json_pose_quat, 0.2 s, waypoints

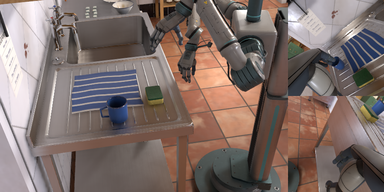R 319 27 827, -11 -11 -99, 41 90 -15, 45, tips 15 18 122, 24 78 123, 7 78 123, -9 31 78, -18 32 70. L 411 324 1159, 0 0 -100, -94 -35 0, 93, tips 15 10 122, 21 -103 119, 4 -105 123, -13 -106 119, -28 -102 98. Camera 295 1423 1720, 16 -79 -59, -99 -15 -5
{"right": {"position": [0.319, 0.027, 0.827], "rotation": [0.042, -0.211, -0.974, 0.067], "gripper": 0.045, "thumb": [0.015, 0.018, 0.122], "index": [0.024, 0.078, 0.123], "middle": [0.007, 0.078, 0.123], "ring": [-0.009, 0.031, 0.078], "little": [-0.018, 0.032, 0.070]}, "left": {"position": [0.411, 0.324, 1.159], "rotation": [0.000, -0.822, 0.569, 0.000], "gripper": 0.093, "thumb": [0.015, 0.010, 0.122], "index": [0.021, -0.103, 0.119], "middle": [0.004, -0.105, 0.123], "ring": [-0.013, -0.106, 0.119], "little": [-0.028, -0.102, 0.098]}}

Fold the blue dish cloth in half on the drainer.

{"right": {"position": [0.319, 0.027, 0.848], "rotation": [0.039, -0.211, -0.974, 0.065], "gripper": 0.046, "middle": [0.006, 0.079, 0.122], "ring": [-0.008, 0.031, 0.077], "little": [-0.018, 0.033, 0.070]}, "left": {"position": [0.411, 0.324, 1.180]}}
